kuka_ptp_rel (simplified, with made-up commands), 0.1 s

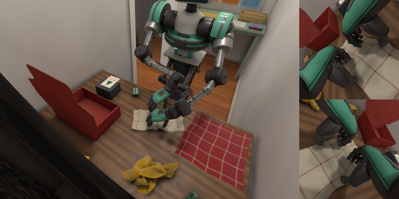R joints 62 -2 -74 75 15 -103 98, 515 70 41, 1 -1 -100, 82 -57 1, 52, tips 15 14 124, 21 80 125, 4 81 125, -13 81 122, -27 82 109. L joints 58 16 -33 54 69 -82 -69, 599 113 37, 0 0 -100, -12 99 0, 51, tips 15 -14 124, 21 -80 125, 4 -80 125, -13 -81 121, -28 -82 109. Torso joints 260. Base. Camera 1049 300 694, -62 -34 -70, -51 86 4

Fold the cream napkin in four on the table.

R: PTP_REL {A1 0.21, A2 0.01, A3 -0.85, A4 -0.53, A5 0.58, A6 0.67, A7 0.61}
R: GRIP(51.7)
L: PTP_REL {A1 -0.01, A2 -0.18, A3 -0.05, A4 -0.63, A5 -0.02, A6 0.30, A7 -0.45}
L: GRIP(51.4)
